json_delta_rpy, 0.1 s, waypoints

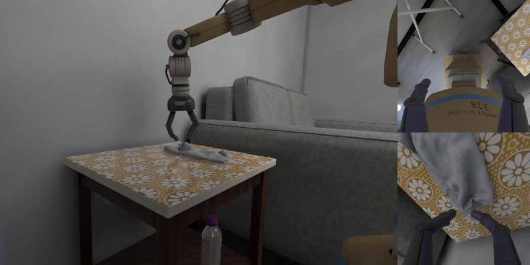R 373 -653 551, -6 -23 -97, 97 20 -11, 28, tips 0 -23 146, 0 22 146. L 284 -10 919, 0 0 -100, 0 -100 0, 126, tips 0 75 146, 0 -74 147. Camera 386 98 650, -9 -99 -11, -100 9 3

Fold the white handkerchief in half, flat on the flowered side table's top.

{"right": {"position": {"x": -0.1, "y": -0.2, "z": 0.3}, "rotation": {"roll": 0.0, "pitch": 0.0, "yaw": -0.1}, "thumb": {"thumb_x": 0.0, "thumb_y": 0.3, "thumb_z": -0.1}, "index": {"index_x": 0.0, "index_y": 0.1, "index_z": -0.1}}, "left": {"position": {"x": 0.1, "y": 0.0, "z": -0.1}, "rotation": {"roll": 0.0, "pitch": -0.2, "yaw": 0.0}}}
